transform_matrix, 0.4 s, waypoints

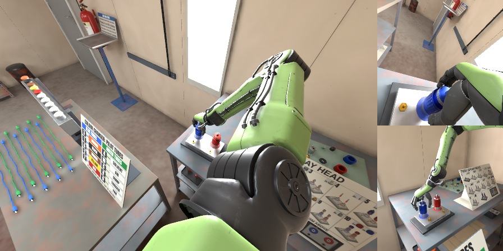R 367 -506 938, -1 -1 -100, 92 -40 -1, 57, tips 15 11 124, 24 83 125, 6 83 125, -10 40 66. Base. Head -52 50. Camera 97 -62 1587, 40 -51 -77, -79 -61 0
matrix: 0.397 0.918 -0.009 0.367 0.918 -0.397 -0.006 -0.506 -0.009 -0.006 -1.000 0.938; gripper: 0.057; thumb: 0.015 0.011 0.124; index: 0.024 0.083 0.125; middle: 0.006 0.083 0.125; ring: -0.010 0.040 0.066
base: 0.000 0.000 0.000
head: -0.909 0.873

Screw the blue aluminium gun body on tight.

matrix: 0.093 0.996 -0.015 0.368 0.996 -0.093 0.009 -0.506 0.008 -0.016 -1.000 0.935; ring: -0.010 0.041 0.065
